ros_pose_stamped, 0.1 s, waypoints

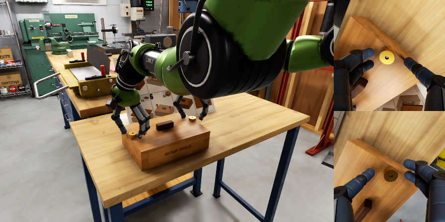R 572 -87 89, -11 -8 -99, -83 -53 14, 50, tips 0 -34 145, 12 32 147, -12 33 147. L 602 142 87, -13 -6 -99, 89 44 -14, 51, tips 0 34 145, 12 -34 147, -12 -34 146. Base. Camera 59 416 427, 73 -55 -41, -60 -80 0
right_pose: {position: {x: 0.5725, y: -0.0871, z: 0.0895}, orientation: {x: 0.875, y: -0.479, z: -0.031, w: 0.062}}
right_gripper: {position: 0.0498}
right_thumb: {thumb_x: 0.0000, thumb_y: -0.0342, thumb_z: 0.1455}
right_index: {index_x: 0.0115, index_y: 0.0320, index_z: 0.1466}
right_middle: {middle_x: -0.0115, middle_y: 0.0333, middle_z: 0.1466}
left_pose: {position: {x: 0.6016, y: 0.1419, z: 0.0872}, orientation: {x: -0.525, y: -0.848, z: 0.060, w: 0.038}}
left_gripper: {position: 0.0509}
left_thumb: {thumb_x: 0.0000, thumb_y: 0.0340, thumb_z: 0.1453}
left_index: {index_x: 0.0115, index_y: -0.0335, index_z: 0.1469}
left_middle: {middle_x: -0.0115, middle_y: -0.0344, middle_z: 0.1465}
base: {forward: 0.0000, left: 0.0000, turn_left: 0.000}

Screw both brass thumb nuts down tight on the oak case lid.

right_pose: {position: {x: 0.5669, y: -0.0859, z: 0.1332}, orientation: {x: 0.877, y: -0.476, z: -0.033, w: 0.062}}
right_gripper: {position: 0.0504}
right_thumb: {thumb_x: 0.0000, thumb_y: -0.0351, thumb_z: 0.1451}
right_index: {index_x: 0.0115, index_y: 0.0331, index_z: 0.1464}
right_middle: {middle_x: -0.0115, middle_y: 0.0331, middle_z: 0.1469}
left_pose: {position: {x: 0.5950, y: 0.1414, z: 0.1301}, orientation: {x: -0.525, y: -0.848, z: 0.060, w: 0.038}}
left_gripper: {position: 0.0500}
left_thumb: {thumb_x: 0.0000, thumb_y: 0.0342, thumb_z: 0.1452}
left_index: {index_x: 0.0115, index_y: -0.0337, index_z: 0.1470}
left_middle: {middle_x: -0.0115, middle_y: -0.0329, middle_z: 0.1463}
base: {forward: 0.0007, left: 0.0000, turn_left: 0.000}
